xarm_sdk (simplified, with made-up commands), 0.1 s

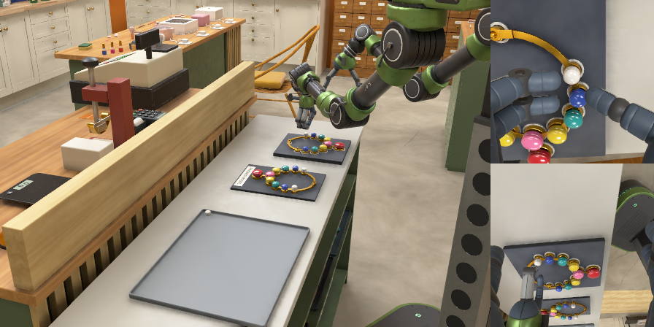R 700 -231 991, -14 22 -97, -84 -54 0, 126, tips 0 -75 146, 12 74 147, -12 74 147. L 691 -29 881, -1 3 -100, 36 -93 -3, 20, tips 0 19 129, 12 -18 131, -12 -18 130. Base. Camera -711 1380 1608, 72 -57 -41, -62 -79 0
right.set_servo_cartesian([700.0, -231.3, 991.5, 179.9, 15.1, -57.2])
right.set_gripper_position(850)
right.move_thumb(0.0, -74.9, 145.6)
right.move_index(11.5, 73.6, 146.7)
right.move_middle(-11.5, 73.6, 146.7)
left.set_servo_cartesian([690.6, -29.4, 881.2, -178.5, -0.2, 20.9])
left.set_gripper_position(133)
left.move_thumb(0.0, 19.2, 129.3)
left.move_index(11.5, -17.6, 130.6)
left.move_middle(-11.5, -17.6, 130.4)
base.move(0.0, 0.0, 0.0)

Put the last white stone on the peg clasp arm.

right.set_servo_cartesian([700.0, -231.2, 991.5, 179.9, 15.1, -57.2])
left.set_servo_cartesian([689.5, -28.3, 881.3, -178.5, -0.2, 20.9])
left.set_gripper_position(136)
left.move_thumb(0.0, 19.6, 129.3)
left.move_index(11.5, -16.6, 130.6)
left.move_middle(-11.5, -17.9, 130.3)
base.move(0.1, -0.1, 0.0)
